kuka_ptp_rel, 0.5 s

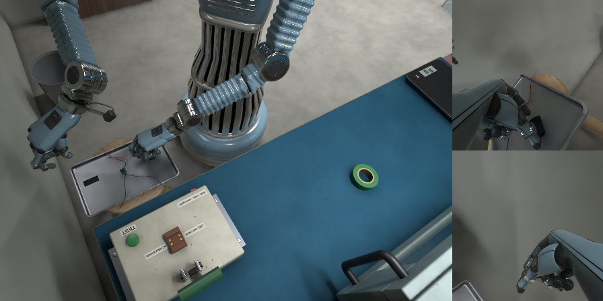R joints 49 58 -55 91 16 -67 87, 644 -319 690, -1 -2 -100, 87 -50 0, 8, tips 17 67 126, 16 112 127, 7 70 81, -9 63 72, -20 61 62. L joints 33 1 -51 56 20 -21 -12, 463 -179 481, 11 6 -99, -50 86 0, 22, tips 18 -56 128, 16 -122 128, 6 -68 81, -9 -62 70, -21 -60 62. Torso joints 280. Camera 880 139 1393, -49 -5 -87, -25 97 8

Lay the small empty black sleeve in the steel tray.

R: PTP_REL {A1 0.01, A2 -0.03, A3 -0.01, A4 -0.05, A5 0.01, A6 0.02, A7 -0.02}
R: GRIP(6.2)
L: PTP_REL {A1 -3.08, A2 4.47, A3 3.59, A4 25.24, A5 -4.10, A6 -20.28, A7 3.71}
L: GRIP(25.2)
L: SET_ring({ring_x 0.3, ring_y -1.6, ring_z 1.6})
